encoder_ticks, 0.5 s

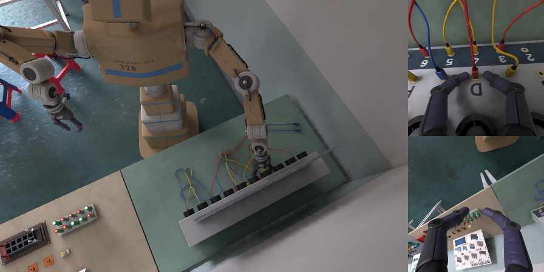R joints -28 141 49 123 -67 28 90, 361 -304 1167, 20 -4 -98, 26 97 1, 25, tips 0 -21 146, 0 21 147. L joints 87 38 -122 44 -37 4 37, 601 522 924, 48 17 -86, -33 95 0, 25, tips 0 21 146, 0 -21 146. Torso joints 575. Base. Camera 803 200 2144, -34 4 -94, 10 99 1
1729,3655,2610,3447,1281,2363,3075,25,0,-21,146,0,21,147,3039,2485,663,2545,1628,2099,2463,25,0,21,146,0,-21,146,575,0,0,2048

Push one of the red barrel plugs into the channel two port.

1730,3655,2610,3448,1281,2363,3076,24,0,-20,146,0,21,147,3109,2580,681,2749,1577,1996,2492,24,0,21,146,0,-20,147,575,0,0,2048
